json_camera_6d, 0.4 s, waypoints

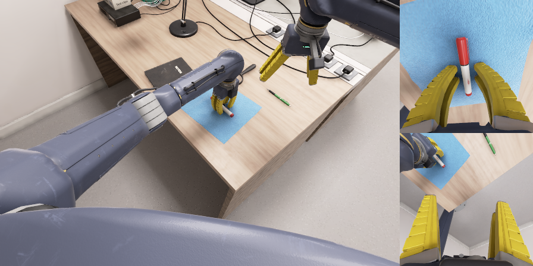R 256 -160 618, 0 53 85, 100 8 -5, 110. L 100 -112 910, 0 53 85, 78 -54 34, 34. Camera 1470, 0 -53 -85
{"right": {"position": [0.256, -0.160, 0.618], "rotation": [0.099, -0.845, 0.526, 0.995, 0.084, -0.052], "gripper": 0.110}, "left": {"position": [0.100, -0.112, 0.910], "rotation": [-0.632, -0.659, 0.408, 0.775, -0.536, 0.335], "gripper": 0.034}}

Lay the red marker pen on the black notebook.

{"right": {"position": [0.256, -0.161, 0.618], "rotation": [0.099, -0.845, 0.526, 0.995, 0.085, -0.052], "gripper": 0.110}, "left": {"position": [0.100, -0.111, 0.909], "rotation": [-0.631, -0.659, 0.408, 0.776, -0.535, 0.334], "gripper": 0.024}}
